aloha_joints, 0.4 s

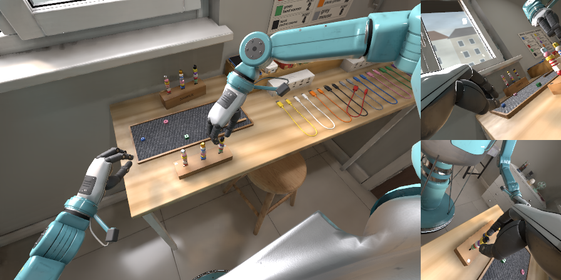R joints 104 60 -109 104 125 -57 -74, 436 -225 101, -1 1 -100, -20 98 1, 12, tips 15 28 124, 15 66 125, 6 44 74. L joints 22 28 -43 100 -15 2 55, 519 21 55, 50 -64 -59, -54 30 -78, 2, tips 15 -38 124, 21 -55 125, 4 -56 125. Torso joints 233. Base. Camera 164 -36 528, 52 -29 -80, -49 -87 0
[0.390, 0.495, -0.754, 1.753, -0.267, 0.028, 0.958, 0.03, 0.015, -0.038, 0.124, 0.021, -0.055, 0.125, 0.004, -0.056, 0.125, 1.807, 1.055, -1.910, 1.815, 2.182, -0.999, -1.296, 0.12, 0.015, 0.028, 0.124, 0.015, 0.066, 0.125, 0.006, 0.044, 0.074, 0.233, 0.000, 0.000, 0.000]

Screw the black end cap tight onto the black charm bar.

[0.390, 0.496, -0.754, 1.754, -0.267, 0.028, 0.959, 0.02, 0.015, -0.038, 0.124, 0.021, -0.056, 0.125, 0.004, -0.056, 0.125, 1.791, 0.880, -1.890, 1.629, 2.253, -1.312, -1.741, 0.12, 0.016, 0.028, 0.124, 0.015, 0.066, 0.125, 0.006, 0.043, 0.074, 0.232, 0.000, 0.000, 0.000]
